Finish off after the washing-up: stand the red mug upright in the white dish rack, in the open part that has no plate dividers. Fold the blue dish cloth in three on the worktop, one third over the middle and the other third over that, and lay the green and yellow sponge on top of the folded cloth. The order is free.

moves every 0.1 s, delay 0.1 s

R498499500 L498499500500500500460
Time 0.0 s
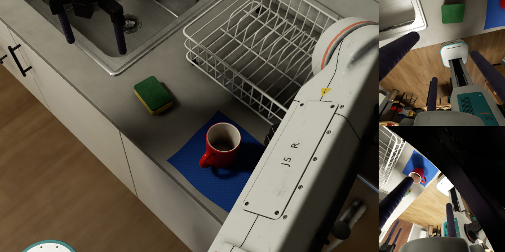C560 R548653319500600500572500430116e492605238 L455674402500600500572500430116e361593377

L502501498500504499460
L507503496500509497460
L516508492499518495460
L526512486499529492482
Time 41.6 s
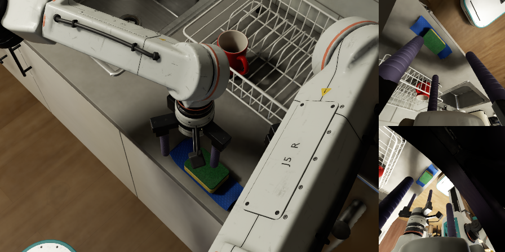C560 R548653319500600500572500430116e492605239 L504692344500600500404500473097e413637382

done
